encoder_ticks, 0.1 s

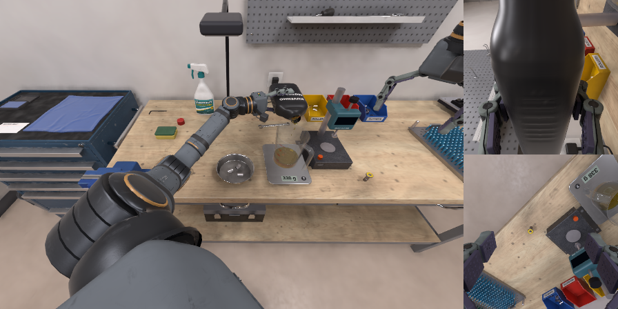R joints 111 -22 2 8 -112 24, 608 20 351, -1 0 -100, 0 100 0, 106. L joints 26 38 74 111 -42 18, 712 359 222, 86 -51 1, 2 2 -100, 56. Torso joints 745. Camera 112 60 579, 48 49 -73, 71 -70 0
3305,1796,2076,2140,779,2320,106,2346,2484,2894,3305,1568,2254,56,745

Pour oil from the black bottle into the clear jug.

3311,1796,2067,2142,783,2319,106,2345,2485,2896,3306,1569,2255,47,745
